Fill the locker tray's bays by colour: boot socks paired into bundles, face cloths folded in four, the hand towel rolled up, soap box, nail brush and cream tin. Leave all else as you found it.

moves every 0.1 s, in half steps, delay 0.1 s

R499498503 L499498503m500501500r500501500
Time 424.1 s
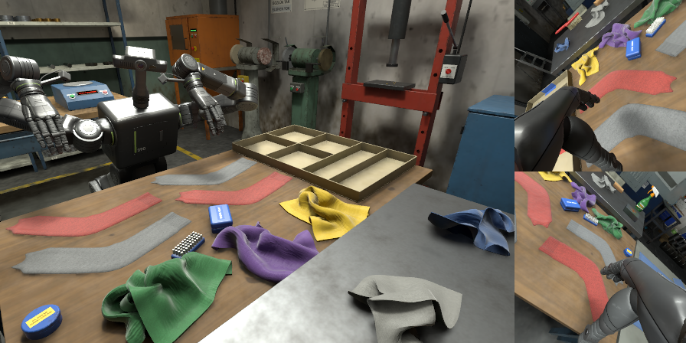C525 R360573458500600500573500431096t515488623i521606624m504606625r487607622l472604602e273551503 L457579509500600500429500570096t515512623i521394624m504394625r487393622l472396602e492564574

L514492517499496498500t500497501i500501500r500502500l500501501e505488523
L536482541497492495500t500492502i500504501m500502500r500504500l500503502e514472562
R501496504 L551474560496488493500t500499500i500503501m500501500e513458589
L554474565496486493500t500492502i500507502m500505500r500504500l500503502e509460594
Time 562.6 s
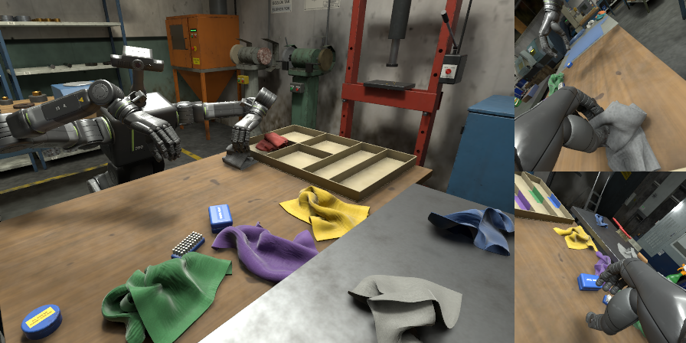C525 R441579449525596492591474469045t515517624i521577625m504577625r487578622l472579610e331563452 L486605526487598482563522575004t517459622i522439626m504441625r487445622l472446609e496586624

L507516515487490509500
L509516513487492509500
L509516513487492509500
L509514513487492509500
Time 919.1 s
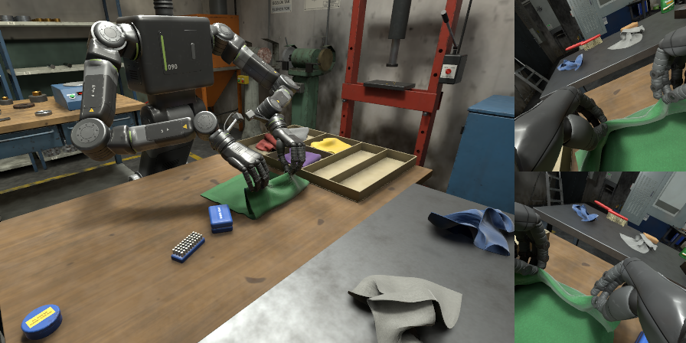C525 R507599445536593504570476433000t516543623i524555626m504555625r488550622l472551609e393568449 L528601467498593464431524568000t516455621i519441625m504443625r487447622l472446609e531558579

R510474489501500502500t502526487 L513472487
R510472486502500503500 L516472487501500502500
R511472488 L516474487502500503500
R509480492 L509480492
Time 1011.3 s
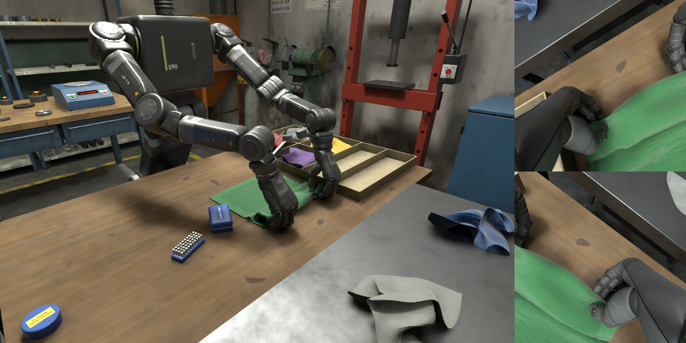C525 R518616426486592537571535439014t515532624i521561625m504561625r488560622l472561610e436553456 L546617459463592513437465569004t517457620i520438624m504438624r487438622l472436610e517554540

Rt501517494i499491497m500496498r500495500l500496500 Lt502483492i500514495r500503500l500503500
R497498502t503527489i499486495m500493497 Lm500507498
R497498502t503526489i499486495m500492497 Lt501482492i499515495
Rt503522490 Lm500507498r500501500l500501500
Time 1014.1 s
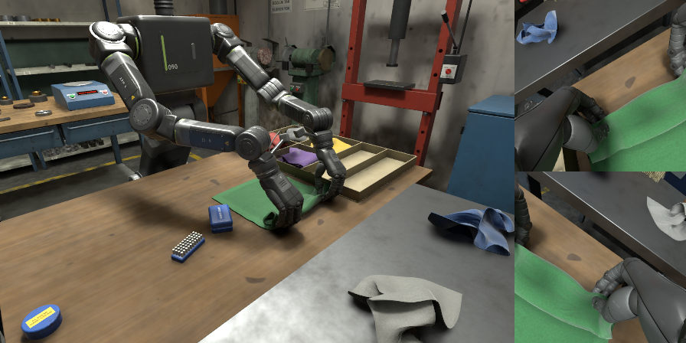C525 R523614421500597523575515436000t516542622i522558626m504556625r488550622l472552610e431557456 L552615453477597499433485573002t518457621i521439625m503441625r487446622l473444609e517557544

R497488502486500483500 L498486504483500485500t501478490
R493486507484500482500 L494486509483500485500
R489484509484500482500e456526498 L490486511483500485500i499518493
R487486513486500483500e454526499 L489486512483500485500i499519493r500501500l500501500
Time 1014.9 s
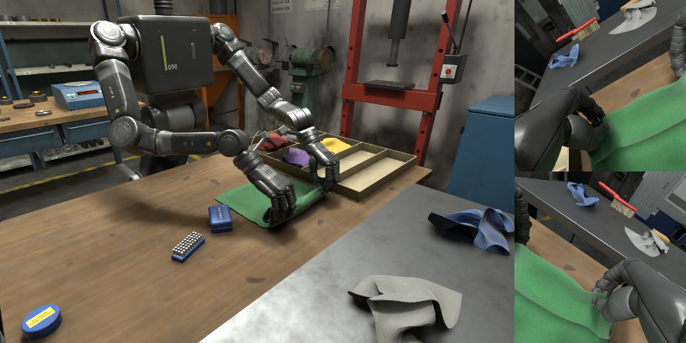C525 R521609423524597502575483436000t516543622i522558626m504556626r488550622l472552610e414569457 L551611455499597475434518573001t518455621i520438626m504440626r487446622l473445609e517568561

R475500524482500480500m501490495 L476500522481498481500
R475500524484500479500r500499500 L476500522482500483500
R478502521485500481500 L478502521482500483500
R478504521486500483500 L478504521484500487500
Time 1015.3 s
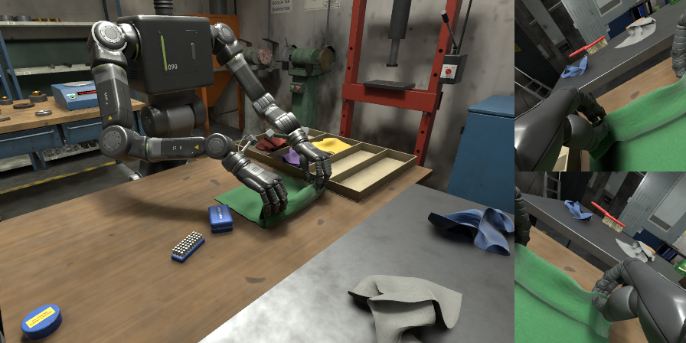C525 R517608427538592491571464440000t516544622i522558626m505557626r488550622l472552610e403576462 L547610458511592463437536569001t519455621i523438626m504440626r487447621l473445609e511575571

R478506521489500486500m500489495 L478504521485500488500
R478506521489500486500 L480504520487500487500
R480506520487500487500 L479506519487500487500
R480506520487500487500 L479506519488500489500
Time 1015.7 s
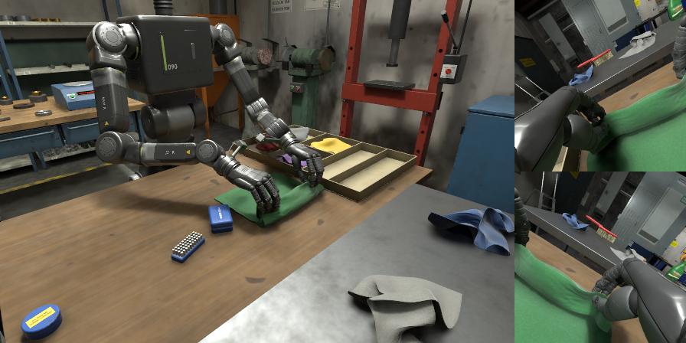C525 R513609431548586482567451443000t516544622i522559626m505557626r488550622l472551610e396582470 L543611462520586453441549564000t519454621i523438626m504440626r487447621l473445609e503581578

R483504518490500488500 L480506518489500490500e462518522
R489504512 L489504512493500493500
hold
hold
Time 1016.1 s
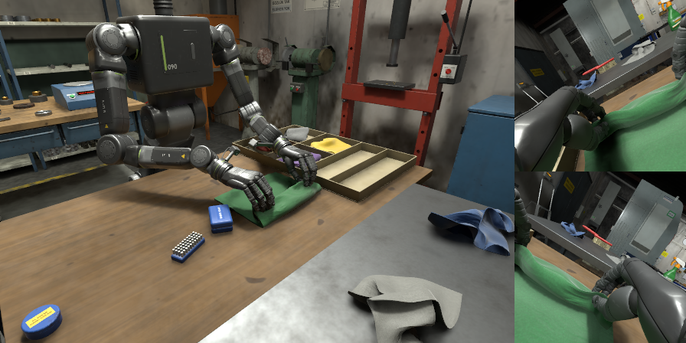C525 R510610434554581477563443447000t516544622i522559626m504557626r488550622l472551610e392586478 L540612465526581447445558560000t519454621i523438626m504440626r487447621l473445609e496585582

hold
L500498500
hold
L500498500
hold
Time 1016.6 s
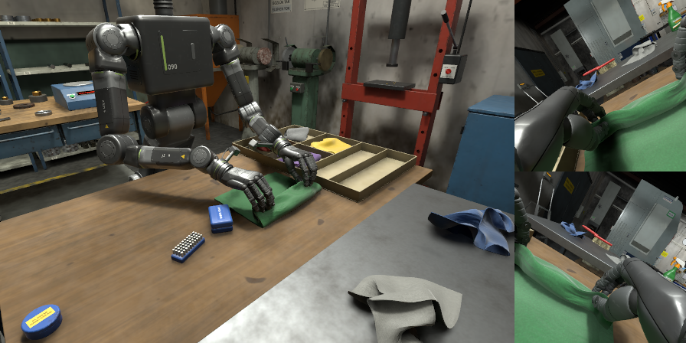C525 R510611434554581477563443447000t516544622i522559626m504557626r488550622l472551610e392586478 L540612465526581447445558560000t519454621i523438626m504440626r487447621l473445609e495585582

L500498500
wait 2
Li497521492
hold
R498498501
R493502504499500498500 L494502506
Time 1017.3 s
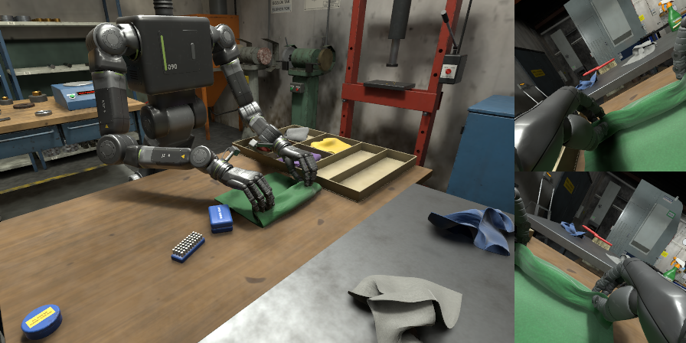C525 R510611434554581477563443447000t516544622i522559626m504557626r488550622l472551610e392586478 L540612465526581447445558560000t518454621i521437626m504440626r487447621l473445609e495585582

R488504510 L489506512499500498500
R485506514498500497500 L485508514496500498500
R485506514e487506520 L484506513496500498500
R485508514496500498500e487506520 L486508511
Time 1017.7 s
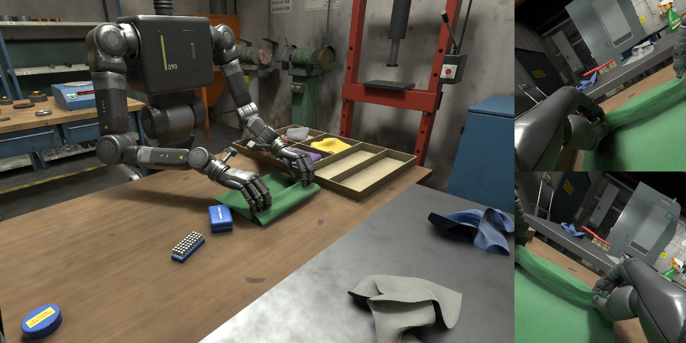C525 R508611436555580476562441448000t516544622i522559626m504557626r488550622l472551610e390587481 L538613467527580446446559560000t518454621i521437626m503440626r487447621l473445609e493586584

R489506512e489506519 L488508510498500497500
R494506509e494504513 L493504507
Re499502506
hold
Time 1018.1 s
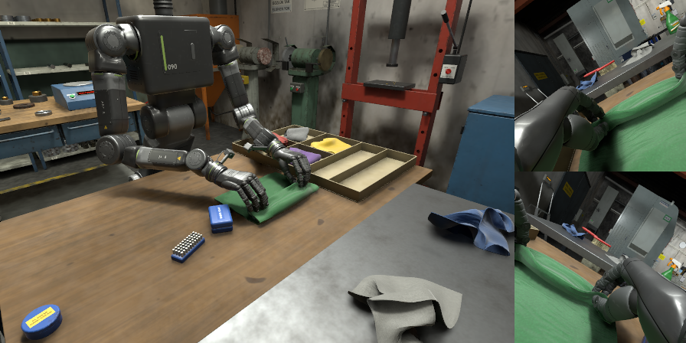C525 R506613438556579475561440449000t516544622i522559626m504557626r488550622l472551610e388588484 L536615469528578445447561559000t518454621i521437626m503440626r487447621l473445609e488587586

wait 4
R499500498
hold
hold
hold
R498496501t502521489i498481492m500490495r500500499 L497498502501500502500t500483492i499520493
R497494502503502501500t500510496i498488496m500494497r500504500l500504500 L496496505502500503500t498494498i500513496m501506497r500497500l499497500
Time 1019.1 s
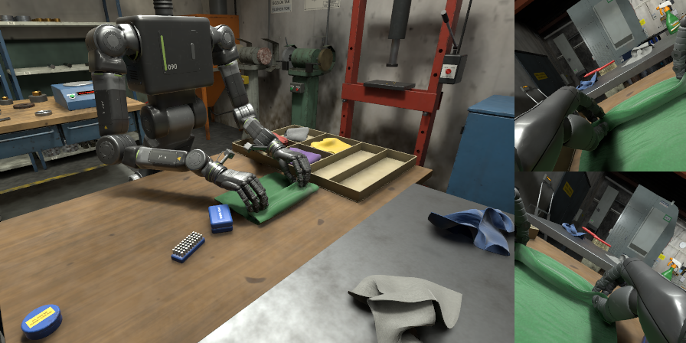C525 R506613438556579475561440449000t516544622i522559626m504557626r488550622l472551610e388588484 L536615469528578445447561559000t518454621i521437626m503440626r487447621l473445609e488587586

R496494505504500502500t499495501i499498498m500501498r500507500l500509500 L496494505503500505500t497508502i500505498m501501498r500493500l500495500
R494494506503500505500t499492502i499499499m500501499r500507500l500508500 L496494505504500502500t497512503i500503499m500500499r500493500l500493500
R494494506503500505500t499485502i499505499m500506499r500510500l500509500 L496494505504500502500t496516503i500499499m500496499r500492500l500492500
R496494505504500502500t499490502i499502500m500503500r500505500l500504500 L494494506504500502500t496511502i500498499m500497500r500496500l500495500
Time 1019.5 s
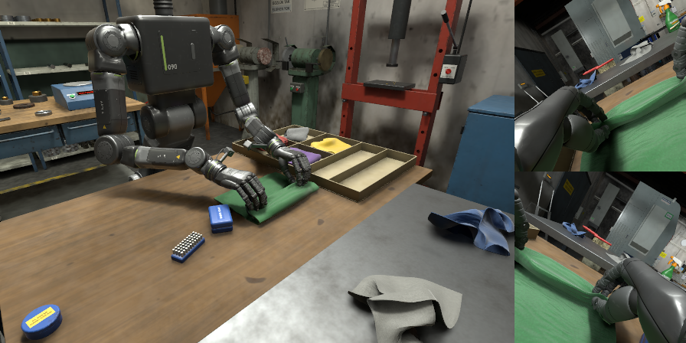C525 R505612439554580476562442447003t516540623i521559626m504558625r488556622l472559610e387587483 L535614470526580446445558560007t517461623i521440626m504440625r487441621l473440609e491587587

R498494504502500503500t499490501i500507500m500507500r500508500l500507500 L496492505503500505500t498511501i500494500m500494500r500494500l500493500
R498490504503500505500t500498500i500502500m500502500r500503500l500503500 L497490502503500505500t500502500i500498500m500498500r500498500l500497500
R498484501508500509500t500496499i500506500m500506500r500507500l500507500 L498486501507500507500t501502499i500495500m500496500r500495500l500495500
R500480500512500511500t500500499i500501500m500501500r500502500l500502500 L500480500512500511500t501499500i500498500m500498500r500497500l500498500
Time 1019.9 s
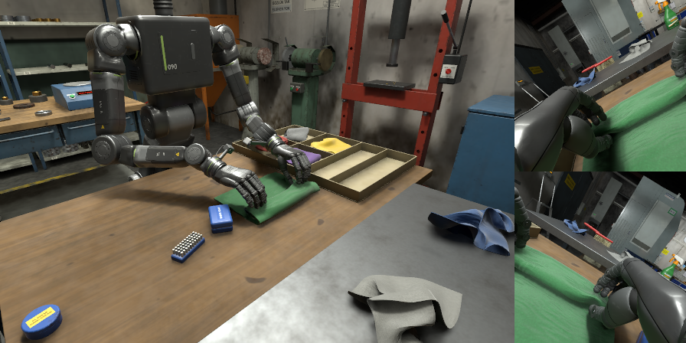C525 R504611440552582478564445446021t515528625i521564625m504564625r488564622l472566610e386587481 L534613471524582448444555562024t514474625i521435625m504435625r487435621l473433610e493586588

R500478500513500516500t500496500i500505500m500505500r500505500l500506500e508480450 L502478499516500513500t500503500i500495500m500496500r500495500l500496500
R500478500514500517500t500498500i500502500m500502500r500502500l500502500 L501478497516500513500t500502500i500497500
R502478496515500516500t500495500i500505500m500505500r500504500l500505500 L502480496516500513500t500504500i500496500m500496500r500496500l500496500
R504480495515500516500m500503500 L504480495517500515500
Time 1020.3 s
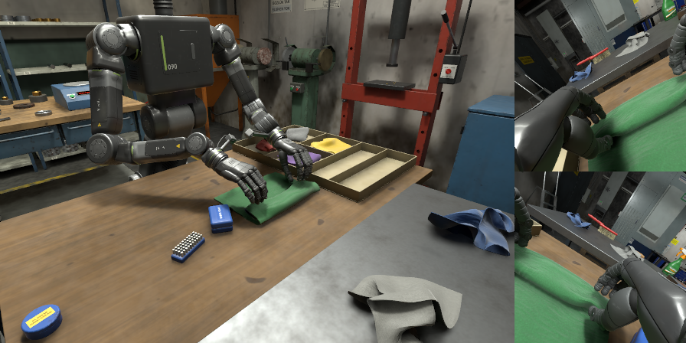C525 R504608440543589485569457441027t515526624i521568625m504568625r487569622l472571610e388583472 L534609471517589457439544566029t515475624i521431625m504431625r487430621l473429610e501582586

R509482492516500518500 L509482492518500517500
R514484489519500521500 L512484490520500520500
R517488486520500523500 L515488486523500521500
R519488485520498523500 L518488484523500521500
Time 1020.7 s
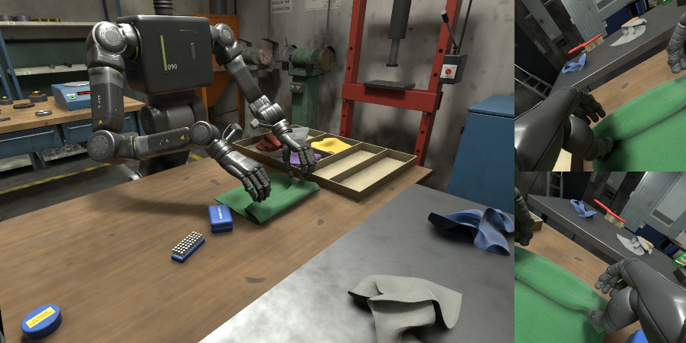C525 R505605439533594495573471437034t515522624i521571625m504571625r487571622l472574610e394579464 L535607470507594467435529570034t515478624i521429625m504429625r487428621l473426610e509578580

R518490484520498523500 L517488482523500521500e536466448
R517488482520500523500 L517488482521500522500
R517490482520500523500 L517490482521500522500
R518488484520500523500 L518490484522500519500
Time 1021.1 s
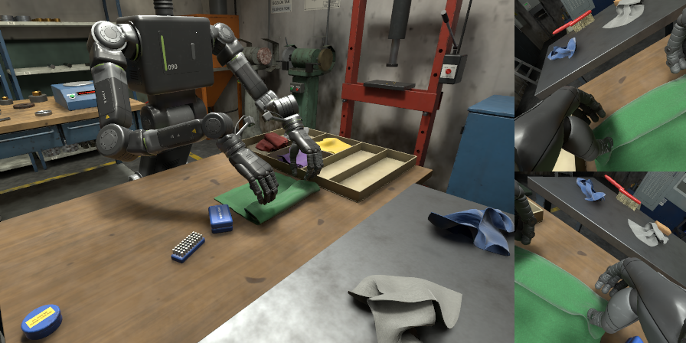C525 R508604436516598509576493435034t515522624i521571625m504571625r487571622l472574610e406573458 L538605467492598483432507573034t515478624i521429625m504429625r487428621l473426609e516571569

R518490484520500523500 L518488484522500519500
R516490485519500521500 L516488485522500519500
R509492492510500512500 L508490490513500513500
R502494499503500505500 L501494497
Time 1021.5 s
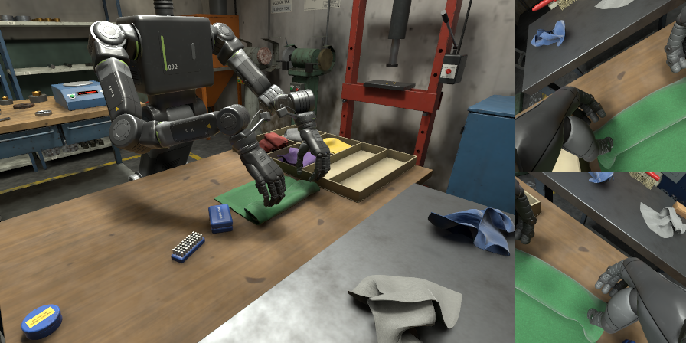C525 R512602432498597525575518436034t515522624i521571625m504571625r487571622l472574610e418565455 L541603464475597501433482572034t515478624i521429625m504429625r487428621l473426609e519564557

hold
hold
hold
hold
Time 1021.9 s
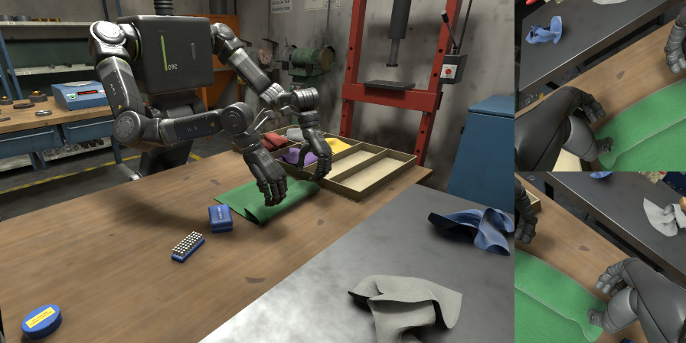C525 R512601432496596527575521437034t515522624i521571625m504571625r487571622l472574610e420564454 L541603463473596503434479572034t515478624i521429625m504429625r487428621l473426609e519563555

L500500500
hold
hold
hold
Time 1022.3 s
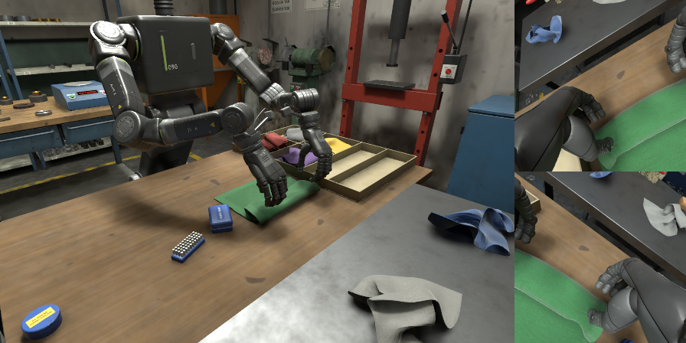C525 R512602432496596527575521437034t515522624i521571625m504571625r487571622l472574610e420564454 L542603463473596503434479572034t515478624i521429625m504429625r487428621l473426609e519563555

R498508497501496504500 L501508502506504501500
R498516494504492509500 L506518501509510503500
R500522493505490511500 L506524501512512504500
R501522494503490512500 L506522501512510504500
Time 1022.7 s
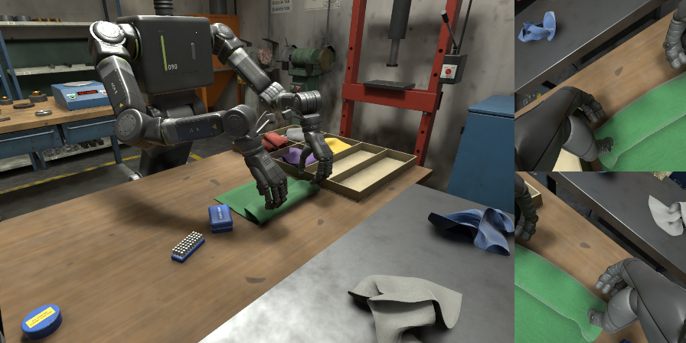C525 R512604431491595528576525440034t515522624i521571625m504571625r487571622l472574610e422563454 L542606464472596508437475574034t515478624i521429625m504429625r487428621l473426609e519561553

R501522497 L504522502
R500522500 L501522502
R497524502500500500500 L498526501
R497526502 L498524501
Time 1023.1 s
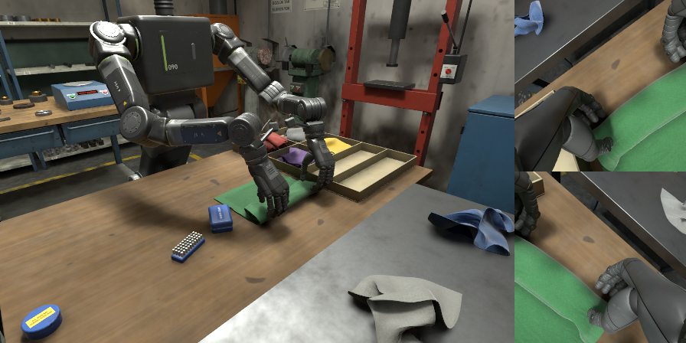C525 R512609430485595529577529443034t515522624i521571625m504571625r487571622l472574610e425561454 L543611464471595514440471575034t515478624i521429625m504429625r487428621l473426609e519560550

R498526501 L500524500
R500524500 L501524502
R500514500 L501516502
hold
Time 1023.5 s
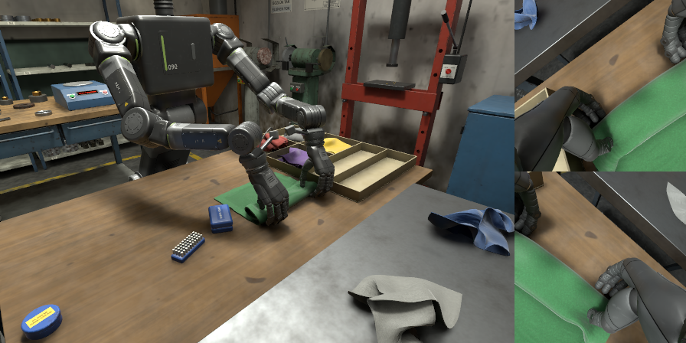C525 R512614430485595529577529443034t515522624i521571625m504571625r487571622l472574610e425562456 L543616464471595514440471575034t515478625i521429625m504429625r487428621l473426609e517561550

hold
Rt500501500 Lt500499500
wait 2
R498498501501500502500i500499500r500496500l500495500 L497498502501500502500t500498500r500504500l500504500
R498498504503500505500t501510498i500495499m500497499r500494500l500494500 L497498502505502504500t500492499i500503500m500501500r500506500l500505500
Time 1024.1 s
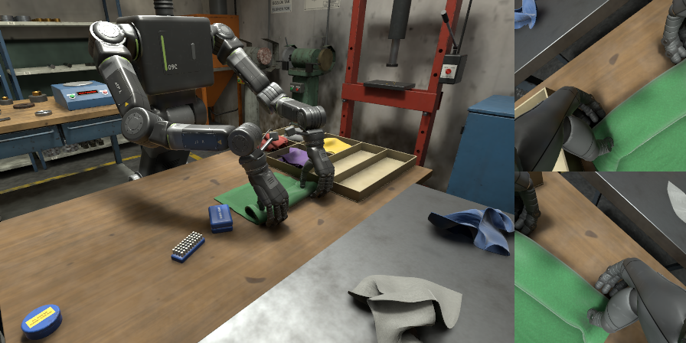C525 R512615430485595529577529443034t515522624i521571625m504571625r487571622l472574610e425562456 L543617464471595514440471575034t515478625i521429625m504429625r487428621l473426610e517561550

R498496504503500505500t502521495i500489498m500494499 L497498502505502504500t500497500i500502500m500502500r500501500l500501500
R498498504503500505500t503530490i500484496m500492498 L496498501505500504500t500495500i500505500m500505500r500504500l500504500
R497498502506500506500t502525491i500486496m500492498r500498500l500497500 L497498502505498504500t500496500i500505500r500504500l500505500
R497498502506500506500i500489496m500493498r500496500l500496500 L497498502506500506500i500507500m500507500
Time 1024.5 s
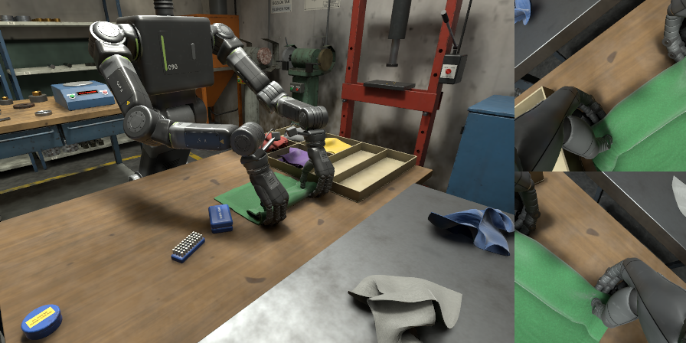C525 R512615431482593531576533444010t517539620i521562624m504566624r487566622l472568610e427561456 L543617464468593517441467574028t515474624i521431625m504431625r487432621l473430610e517560548

R497498502503500505500t501515494i499489497m500494499l501495500 L498498504506500506500t500495500r500505500l500505500
R497500502503500505500t501516494i499487497m500494499r500496500l501496500 L499498503505500504500t500495500i500505500m500505500r500505500l500504500
Rt501516493i499487496r500497500l500497500 Lt500495500i500505500m500505500
R498498501501500502500t502517492i499485495m501493498r500496500l500497500 Lt500492498i500505499m500502500r500505500l500505500
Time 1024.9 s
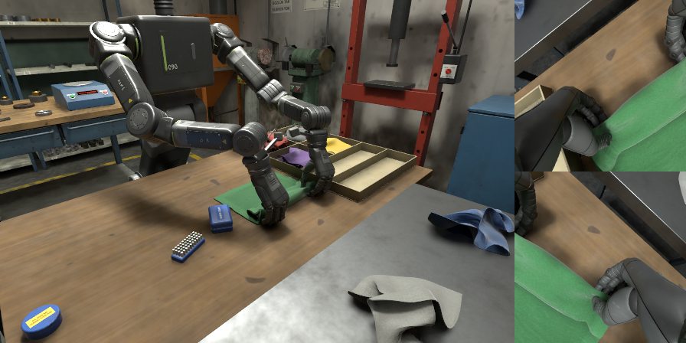C525 R511615431478591535574539445005t517542621i521561625m504562624r487561622l473563610e429559456 L543617464465591521443461572017t515470625i521437626m504438625r487439621l473437610e517558545

Rt502518492m501493498r500496500l500497500 Lt501480493i500511496m500505498r500505500l500505500
Lt503471488i499515494m501508497r500505500l500505500
R497498502t502519492i500485495m500493498l500498500 Li499514495
Rt502519491i500484495r500498499 L497500502t503473488i499514495m500507497
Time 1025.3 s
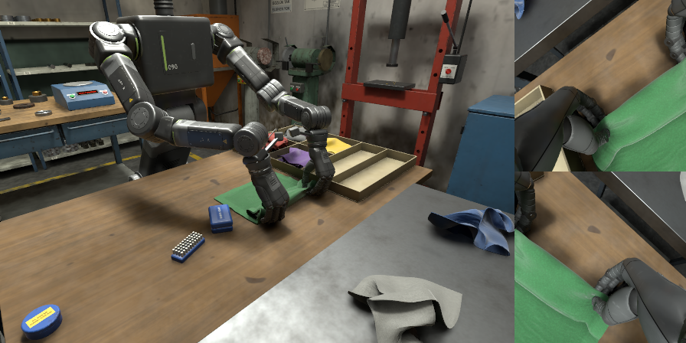C525 R511615431478591535574539445004t517542621i520561625m504561624r487558622l473559610e430558456 L543617464465591521443461572007t515463623i521442624m504441624r487444622l473443610e517557545

R497500502t502520491m500492497 Li499515495
Ri499483494l500498500 Lt503473487i499515494m500507497
Rt502521490r500498500 L498500504t503472487i499516494r500502500l499501500
Ri499483494m500492497 Lm501508497
hold
L497500502r501502500l500501500
R502498496498500497500t502522490i500482494m501492497r500498500l500499500 L503498498498500497500i499517494
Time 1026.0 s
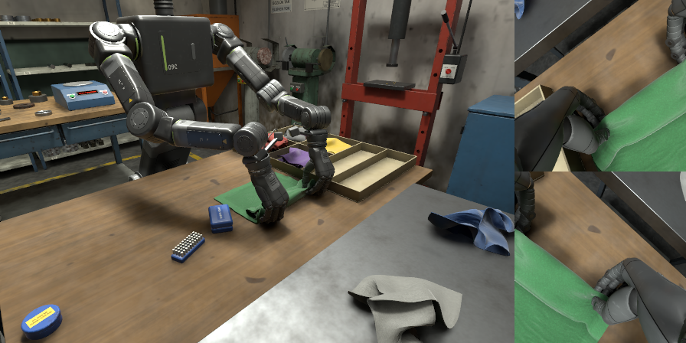C525 R511615431478591535574539445003t517542622i520561625m503560625r487556622l472557610e430558456 L542617465465591521443462572006t515463623i521442625m504442625r487445622l472444610e517558545

R511494488492500491500 L512496490491500494500m500508497
R520492480489500486500i499482493m501491497 L520494482486500490500t503471487r500502499
R524492478487500484500t502524489i498482493r500498499l500499500 L525492479485500488500m500509497l500501500
R525492479487500484500 L522490479484500487500i498517493r500503499
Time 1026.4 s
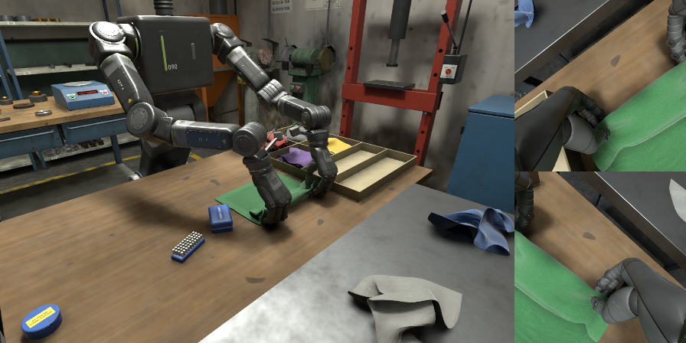C525 R514614428484594530577531443003t517541622i521560626m504559625r487555622l472556610e429559456 L546616462470594515441469574006t516463624i522443626m504443625r488446622l472445610e517558545

R525492479486500483500i500481493m501491496l500499500 L522490479483500485500t503470486l500502500
R521490481485500481500r500498500l500499500 L517492482480500484500i499518492m501509496
R515490483484500479500m500490496 L515490483480500484500
R510488489487500480500t501524488i498480492l500499500 L511488491481500486500
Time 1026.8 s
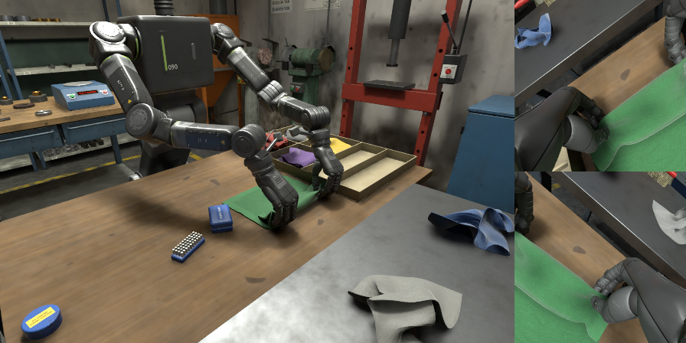C525 R520613423496598520580515441003t518542622i522560626m505559626r487553622l472555610e429559456 L551615456480598503439485577005t516462624i521442626m504443625r487447622l472447610e517559547

R503488498488500482500 L505486497481500486500
R498484504486500483500 L498484501481500486500
R491484508486500483500e460524500 L493484507484500487500
R489482509486500483500e457522500 L489482509484500487500
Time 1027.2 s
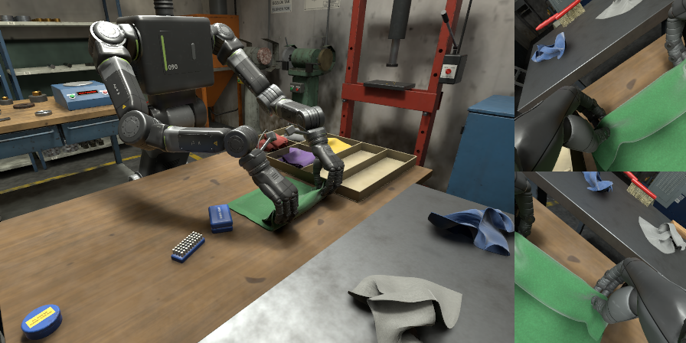C525 R521611422509599511581499441002t517542622i521561626m503559626r487553622l472554610e423564456 L552612455490599490438501578005t516462624i523442626m504443626r487447622l472447610e517563553

R486484511488500482500 L487484513484500487500e500520540
R485490514488500482500 L485488514482500488500
R482494516486500483500 L483494518481500486500
R480496520485500481500i499479492 L480498520480500484500
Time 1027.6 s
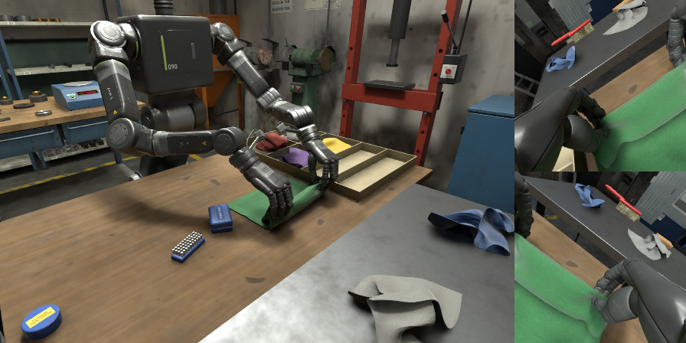C525 R519608424522598502580483442002t517543622i521561626m503559626r487553622l472554610e413569457 L550610457499598478439517577004t516461623i523442626m504443626r487447622l472447610e516568562

R477496520484500479500 L476498522480500484500
R474498519484502479500m501489495 L476498522480500484500
R475500521484500479500r501499500l500499500 L478498521480500484500
R478502521485500481500 L478500521480500484500
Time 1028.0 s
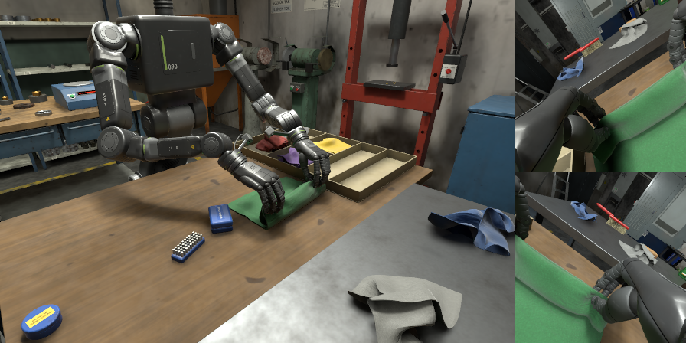C525 R514608428535593491576466444002t518543622i522561627m503559626r487553622l472554610e403576462 L546609461510593465442534574004t517461623i523442626m504442626r487447622l472447610e511575572

R480504520487500484500t501524489 L480504520482500488500
R480506520490500485500 L479506519486500490500
R480506520491500487500r500499499 L480506518488500489500i497519492
R480508520491500487500t501524488i498478491r500498499 L480508518488500489500
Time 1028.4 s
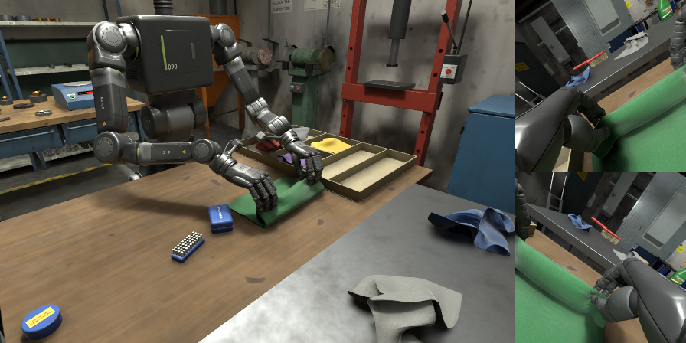C525 R511608431546587483571453448002t518543622i522561627m503559627r488552622l472553610e395582469 L543610464518587455445548569004t517461623i523441626m504442626r487447622l472447610e504581579

R481506519490500488500 L481508519486500490500
R482508516491500489500 L481508519487500492500
R482510516493500490500 L484510520491500494500
R482512516496500493500 L485510517494500494500
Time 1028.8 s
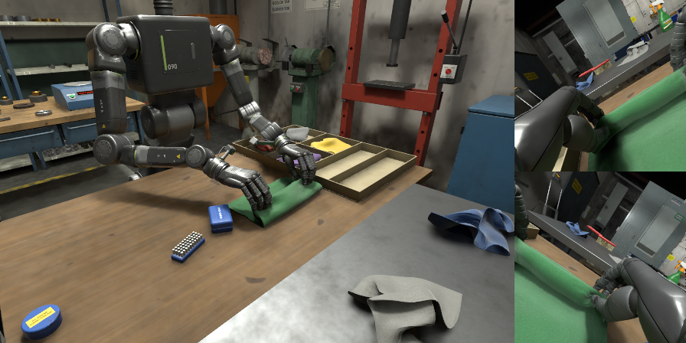C525 R507610434552582479567445451001t518544622i523561627m503559627r488551622l472553610e390585477 L539612467524582448449556565004t516460623i520441626m504442626r487447622l472447610e495585584

R484512515496500493500 L484512515495500496500
R489508512 L486510511496500498500
R494504506
L498500501499498498500
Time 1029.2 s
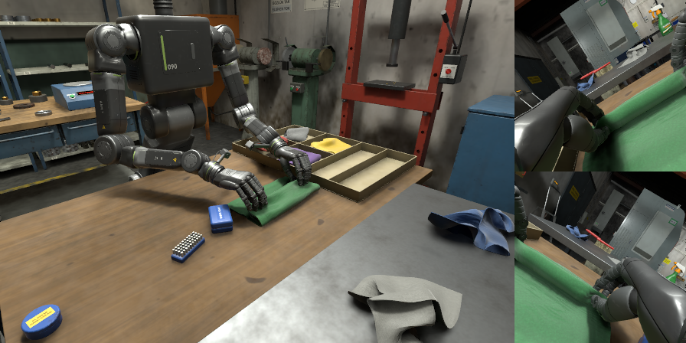C525 R504612438556579476565440453001t518544622i523561627m503559627r488551622l472553610e387588484 L536614470526579445451560563004t516460623i520441626m504442626r487447622l472447610e488587587

hold
L500500500500500500500
R498500501
hold
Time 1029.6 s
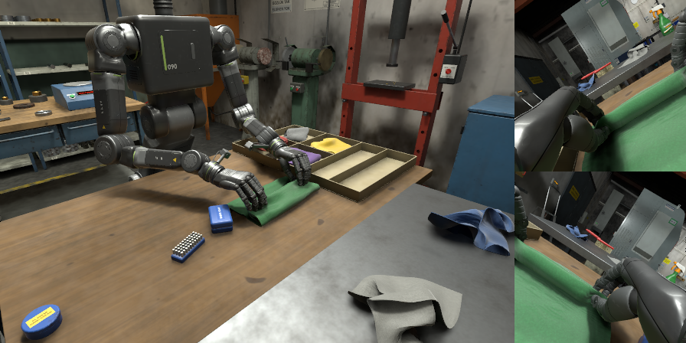C525 R504612438556579476565440453001t518544622i523561627m503559627r488551622l472553610e387588484 L536614470527579445451560562004t516460623i520441626m504442626r487447622l472447610e487588587

hold
hold
R498496501t500522489i497479492 L499496503501500502500t503474488i500519492
R498496504501500502500t499513494i497485494m501492496r500502500l500503500 L496496505504500502500t501484494i500513495m500506497r500499500l500497500
R496496505502500503500t497497500i498495497m501499498r500508500l499508500 L496494505504500502500t500499499i501503498m500500498r500494500l500493500
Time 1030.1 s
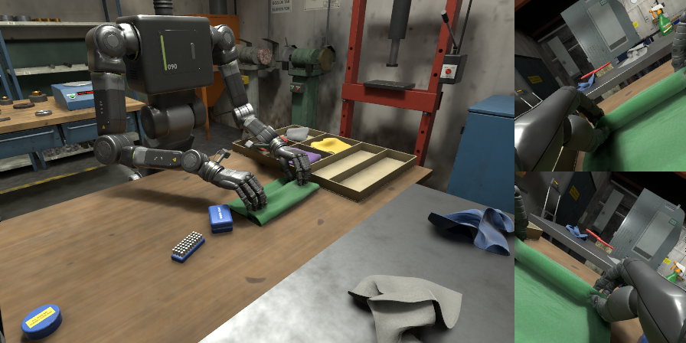C525 R504612438556579476565440453001t518544622i523561627m503559627r488551622l472553610e386588484 L536614470526579445450560563004t516460623i521441626m504442626r487447622l472447610e488587587

R496494505503500505500t497492502i499497498m501500499l500507500 L496494505504500502500t499505501i500500499m500499499r500494499
R496494505t497486502i500503499m501506499r500508499l500509500 L496494505504500502500t499510501i500496499m500494499r501492499l500492500e517496508
R496494505502500503500t497491502i500502500m500503500r500504500l501504500 L495494503502500503500t499506501i500499500m500498500r500496499
R496494505503500505500t498488501i499507500m500507500r500508500l501507500 L496494505502500503500t499510500i500493499m500492499r500492500l501493500
